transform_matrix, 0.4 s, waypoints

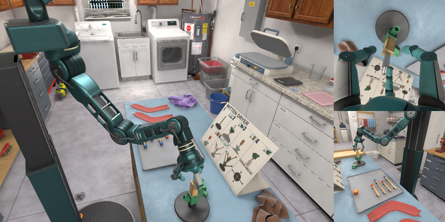R 390 -463 186, 22 -4 -98, 21 98 1, 69, tips 0 -43 153, 37 21 153, -37 21 153. Base. Camera 7 -872 834, 45 73 -52, 85 -52 1
matrix: -0.954 0.206 0.216 0.390 0.203 0.978 -0.036 -0.463 -0.219 0.009 -0.976 0.186; gripper: 0.069; thumb: 0.000 -0.043 0.153; index: 0.037 0.021 0.153; middle: -0.037 0.021 0.153
base: 0.000 0.000 0.000

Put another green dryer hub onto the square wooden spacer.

matrix: -0.954 0.210 0.212 0.393 0.208 0.978 -0.035 -0.464 -0.214 0.011 -0.977 0.245; gripper: 0.070; thumb: 0.000 -0.044 0.153; index: 0.038 0.021 0.153
